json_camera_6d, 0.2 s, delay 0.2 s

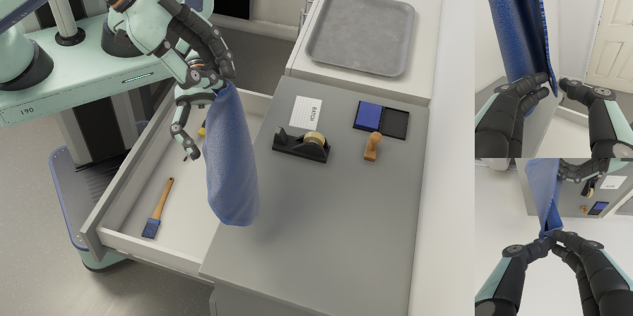R -33 -137 748, 67 53 52, 24 -82 53, 0, tips 0 -8 177, 15 7 178, -15 6 178. L -68 -18 954, 10 92 -37, -99 8 -7, 19, tips 0 21 176, 15 -20 178, -15 -20 178. Camera 1094, 0 -63 -78
{"right": {"position": [-0.033, -0.137, 0.748], "rotation": [-0.704, 0.231, 0.672, 0.237, -0.815, 0.528], "gripper": 0.000, "thumb": [0.000, -0.008, 0.177], "index": [0.015, 0.007, 0.178], "middle": [-0.015, 0.006, 0.178]}, "left": {"position": [-0.068, -0.018, 0.954], "rotation": [0.035, -0.378, -0.925, -0.994, 0.080, -0.070], "gripper": 0.019, "thumb": [0.000, 0.021, 0.176], "index": [0.015, -0.020, 0.178], "middle": [-0.015, -0.020, 0.178]}}

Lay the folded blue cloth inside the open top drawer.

{"right": {"position": [-0.034, -0.137, 0.748], "rotation": [-0.704, 0.232, 0.671, 0.236, -0.815, 0.529], "gripper": 0.000, "thumb": [0.000, 0.023, 0.157], "index": [0.015, -0.019, 0.165], "middle": [-0.015, -0.019, 0.164]}, "left": {"position": [-0.068, -0.018, 0.954], "rotation": [0.035, -0.378, -0.925, -0.994, 0.080, -0.070], "gripper": 0.006, "thumb": [0.000, 0.015, 0.176], "index": [0.015, -0.012, 0.178], "middle": [-0.015, -0.012, 0.178]}}
